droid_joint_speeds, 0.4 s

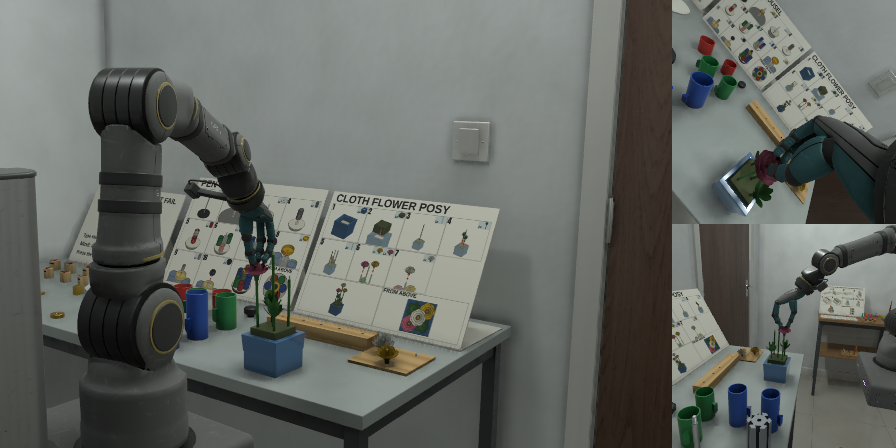R joints -12 -2 12 113 -15 33 24, 459 165 206, 0 0 -100, 99 17 0, 11, tips 13 27 105, 17 51 106, 3 51 105. Torso joints 490. Base. Camera -529 -756 491, 79 59 -16, 61 -80 2

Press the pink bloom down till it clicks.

[0.00, 0.00, 0.00, 0.00, 0.00, 0.00, 0.00, 0.83, 0.000, 0.000, 0.000, 0.000, 0.000, 0.000, 0.000, 0.000, 0.000, 0.000, 0.000, 0.000, 0.000]
